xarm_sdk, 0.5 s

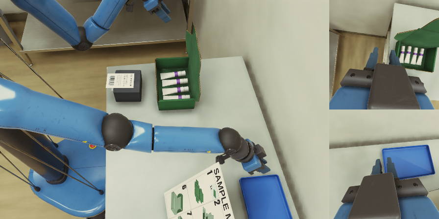R 841 -305 983, 67 -15 -73, 2 -98 21, 18. L 572 320 1114, 58 2 -82, -2 -100 -4, 34. Base. Camera 482 -560 1827, 5 51 -86, 100 -9 0
right.set_servo_cartesian([841.1, -305.0, 983.3, 164.0, -40.5, 11.5])
right.set_gripper_position(167)
left.set_servo_cartesian([571.5, 320.2, 1113.6, -177.5, -35.2, -2.8])
left.set_gripper_position(309)
base.move(0.0, 0.0, 0.0)

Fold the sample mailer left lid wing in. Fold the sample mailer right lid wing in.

right.set_servo_cartesian([810.9, -253.7, 1006.7, 164.2, -37.1, 21.9])
right.set_gripper_position(222)
left.set_servo_cartesian([584.5, 320.7, 1108.7, -178.0, -35.3, -15.0])
